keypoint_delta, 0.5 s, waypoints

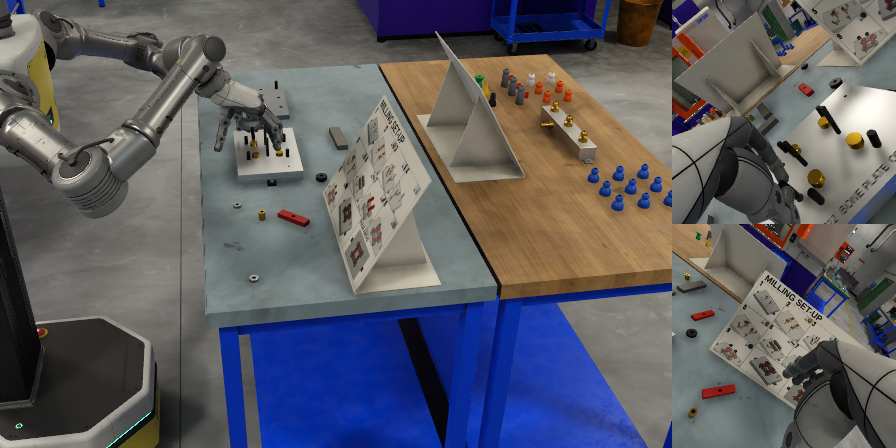R -188 775 1524, 0 100 0, 99 0 17, 104, tips 9 -10 133, 25 112 135, 7 113 135, -11 113 131. L -229 977 1998, 12 99 2, -99 12 2, 0, tips 18 -41 122, 19 -62 123, 7 -48 69, -11 -46 62. Base. Camera 1035, 0 54 84, 100 0 0

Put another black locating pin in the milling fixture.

R500500500 L502503500t500496499i500504498m500500500r500500500
